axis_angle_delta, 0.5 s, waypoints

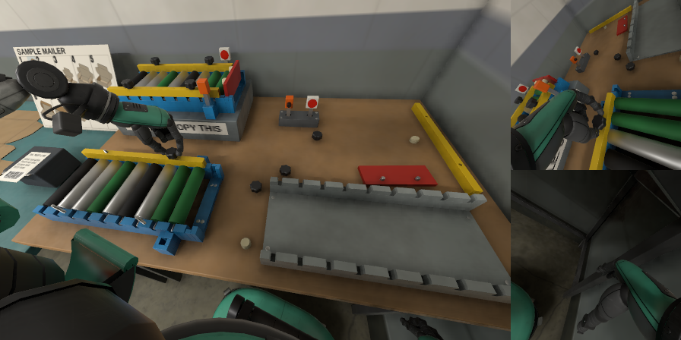R 224 -289 603, 0 0 -100, 100 0 0, 96, tips 15 -12 123, 21 106 124, 4 106 125, -13 107 122, -28 104 102. L 347 371 946, 0 0 -100, -81 59 0, 5, tips 2 -34 124, 28 -63 125, 6 -45 69, -10 -41 62, -21 -41 56. Base. Head 24 42. Camera 148 34 1248, 56 30 -77, 40 -91 -7

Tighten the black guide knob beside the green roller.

right position: 0.0 0.0 0.0; thumb: 0.0 0.0 0.0; index: 0.0 0.0 0.0; middle: 0.0 0.0 0.0; ring: 0.0 0.0 0.0
left position: 0.0 0.0 0.0; rotation: -0.37 0.25 -0.90 0.1; gripper: 1.3; thumb: 0.1 0.6 0.0; index: -0.2 -0.6 0.0; middle: 0.0 0.0 -0.1; ring: 0.0 0.0 0.0; little: 0.0 0.0 0.0
base: 0.0 0.0 0.0
head: -0.1 -0.1
